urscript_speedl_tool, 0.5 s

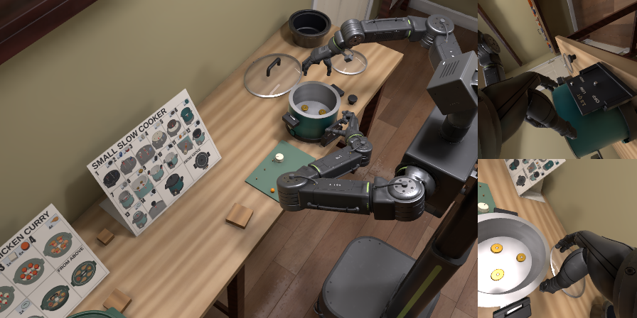R 279 1199 1296, 0 100 0, -99 0 10, 70, tips 13 -2 104, 20 81 105, 6 81 106, -9 34 55, -19 34 49. L 341 1277 1124, -66 32 68, -70 7 -71, 81, tips 12 9 103, 20 -88 105, 5 -88 106, -9 -34 52, -19 -34 46. Base. Camera 1399, 0 80 60, 100 0 0

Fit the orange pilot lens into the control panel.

speedl(in_tool([0.000, 0.000, 0.000, 0.00, 0.00, 0.00]), a=5) # right
rq_move(32) # right
set_thumb([0.000, 0.000, 0.000]) # right
set_index([0.000, 0.000, 0.000]) # right
set_middle([0.000, 0.000, 0.000]) # right
set_ring([0.000, 0.000, 0.000]) # right
set_little([0.000, 0.000, 0.000]) # right
speedl(in_tool([-0.064, 0.103, -0.011, -0.16, 0.67, -0.15]), a=5) # left
rq_move(2) # left
set_thumb([0.000, 0.000, 0.000]) # left
set_index([0.000, 0.000, 0.000]) # left
set_middle([0.000, 0.000, 0.000]) # left
set_ring([0.000, 0.000, 0.005]) # left
set_little([0.000, 0.001, 0.005]) # left
set_base([0.000, 0.000, 0.000])
